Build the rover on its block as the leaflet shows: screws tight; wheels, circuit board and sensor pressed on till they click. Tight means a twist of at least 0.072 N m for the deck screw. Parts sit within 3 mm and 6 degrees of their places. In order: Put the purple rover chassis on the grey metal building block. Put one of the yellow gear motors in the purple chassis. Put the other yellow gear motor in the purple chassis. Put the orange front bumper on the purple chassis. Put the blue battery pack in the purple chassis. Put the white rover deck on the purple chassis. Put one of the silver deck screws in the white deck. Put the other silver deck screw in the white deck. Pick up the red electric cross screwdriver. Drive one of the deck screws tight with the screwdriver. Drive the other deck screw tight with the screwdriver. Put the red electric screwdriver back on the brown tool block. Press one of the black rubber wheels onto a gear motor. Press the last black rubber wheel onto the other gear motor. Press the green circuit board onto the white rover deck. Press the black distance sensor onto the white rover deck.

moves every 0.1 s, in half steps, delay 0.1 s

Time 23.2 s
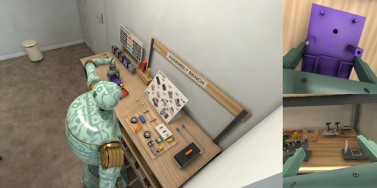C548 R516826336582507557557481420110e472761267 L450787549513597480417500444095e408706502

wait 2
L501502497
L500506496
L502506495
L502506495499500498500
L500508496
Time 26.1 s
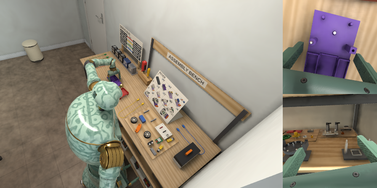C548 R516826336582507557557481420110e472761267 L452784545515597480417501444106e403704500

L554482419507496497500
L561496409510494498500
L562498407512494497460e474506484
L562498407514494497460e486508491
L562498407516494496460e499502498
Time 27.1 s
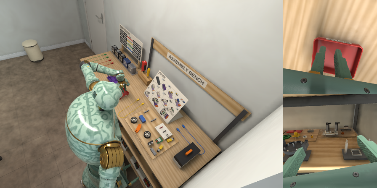C548 R516826336582507557557481420110e472761267 L483779499520598505424519438020e404705500

L562498407504494494500
L564496406502494493500
L561496405499496492500
L563496402495498493500e616492521
L563496402491498493500
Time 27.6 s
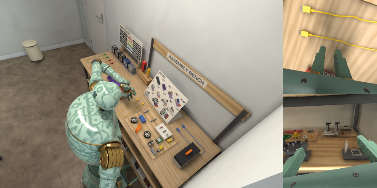C548 R516826336582507557557481420110e472761267 L499778473526596508428525435020e431704508

L563496402486498492500
L562498400484500493500
L562496400482502492500
L564494400480502493500
L564494400477502492500e587514474
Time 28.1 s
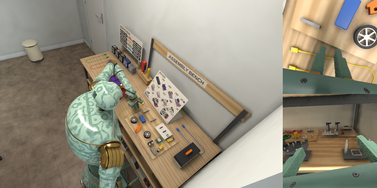C548 R516826336582507557557481420110e472761267 L516777447531595496429520432020e460706505

L564496400475502491500
L562496400475504491500
L562494400475504491500
L564492400474504489500
L564492402474504489500
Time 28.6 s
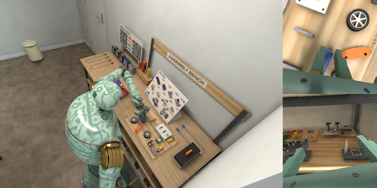C548 R516826336582507557557481420110e472761267 L532776420537589475429510431020e480714495

L564494402474504489500e553538453
L564494402475502486500e550538448
L564494402477502485500
L563496404480502487500
L561510414482500488500
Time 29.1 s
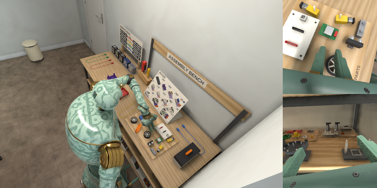C548 R516826336582507557557481420110e472761267 L549775392545578455427503432020e494724480

L556524429486500491500
L541530452491500493500
L525528475494500496500
L512518493
hold
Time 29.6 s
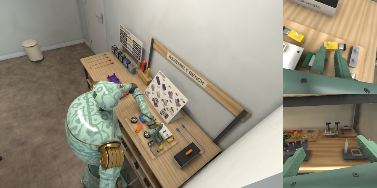C548 R516826336582507557557481420110e472761267 L559781377548571448427500432020e498733469

L501502504
hold
hold
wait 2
L501498502
hold
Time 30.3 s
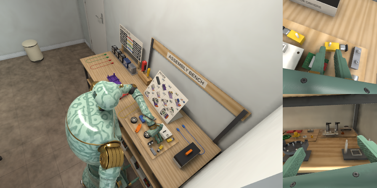C548 R516826336582507557557481420110e472761267 L559781378549570448427500432020e498733470

hold
hold
L501508491500488500500
L504514483500478500500
L510518481500480500500
L512516487502486499500
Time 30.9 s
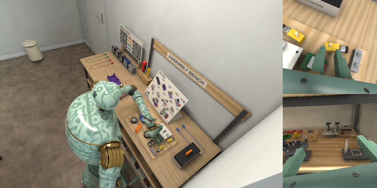C548 R516826336582507557557481420110e472761267 L560783376553570453434500425020e498737465

L512516491
L510512494
L508510493
L506510493
L504508494
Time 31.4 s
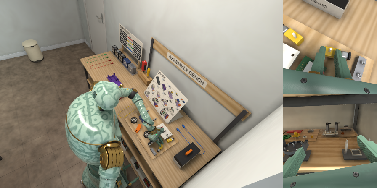C548 R516826336582507557557481420110e472761267 L563787373555571456437501422020e499739461

L505506496
hold
hold
hold
L500500500500500500480
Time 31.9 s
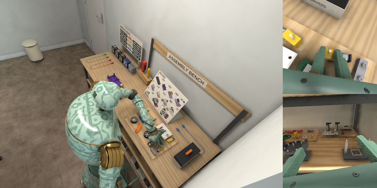C548 R516826336582507557557481420110e472761267 L564788372555570456437501422020e499740460

hold
hold
L498500501
hold
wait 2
L500482500498498501500
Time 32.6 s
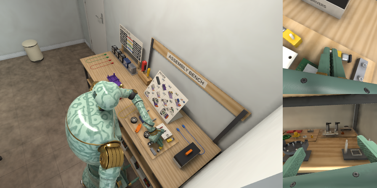C548 R516826336582507557557481420110e472761267 L564788373555570456437501422004e499740460

L500466500495496504500e509480507
L498456505487490511500e506478515
L496456512479484519500
L492460523476480522500
L491468532476480522500
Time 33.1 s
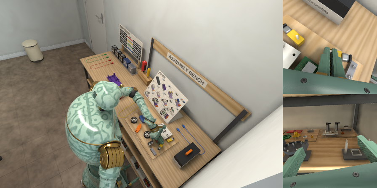C548 R516826336582507557557481420110e472761267 L563778375552571452447483417004e499736465

L491478538476478522500
L490484540477478524500
L489486543477480524500
L489488543479480523500
L489492543480480525500
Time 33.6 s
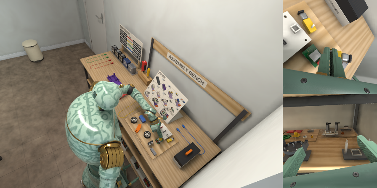C548 R516826336582507557558481420110e472761267 L561773386546571447471456415004e492738474

L489494543480480525500
L487494544480480525500
L488494546481480527500
L490496545481480527500
L490498545481480527500
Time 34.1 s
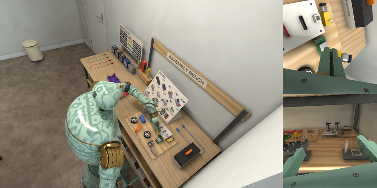C548 R516826336582507557558481420110e472761267 L558772398539572442499437422004e485739481

L489498543482480526500
L488498546483478528500
L488498546483480528500
L490498545483480528500
L489500543484480530500
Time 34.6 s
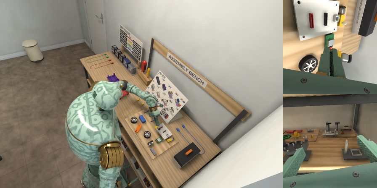C548 R516826336582507557558481420110e472761267 L555772410532571437531430436004e478739486

L487500544486480529500
L488500546486480529500
L490500545486480529500
L490500545486480529500
L487502544486480531500
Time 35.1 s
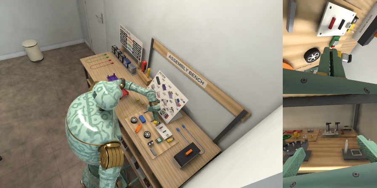C548 R516826336582507557558481420110e472761267 L552772422525570433560435454004e473738490

L487504544488480530500
L490506545488480530500
L490508545488482530500
L489508543489482532500
L489510543489480532500
